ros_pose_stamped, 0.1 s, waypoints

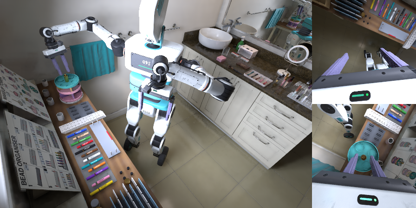R 235 -570 230, 5 27 -96, 98 -18 0, 47. L 407 168 354, 0 0 -100, 0 -100 0, 128. Base. Camera 970 349 961, -70 -22 -68, -39 92 10
right_pose: {position: {x: 0.2354, y: -0.5697, z: 0.2301}, orientation: {x: -0.762, y: -0.633, z: -0.107, w: 0.089}}
right_gripper: {position: 0.0475}
left_pose: {position: {x: 0.4068, y: 0.1681, z: 0.3539}, orientation: {x: 1.000, y: 0.001, z: 0.000, w: 0.000}}
left_gripper: {position: 0.1280}
base: {forward: 0.0000, left: 0.0000, turn_left: 0.000}

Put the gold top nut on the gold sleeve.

right_pose: {position: {x: 0.2350, y: -0.5739, z: 0.2645}, orientation: {x: -0.788, y: -0.615, z: -0.024, w: 0.020}}
left_pose: {position: {x: 0.4073, y: 0.1673, z: 0.3535}, orientation: {x: 1.000, y: 0.001, z: 0.000, w: 0.000}}
base: {forward: -0.0005, left: 0.0001, turn_left: 0.001}
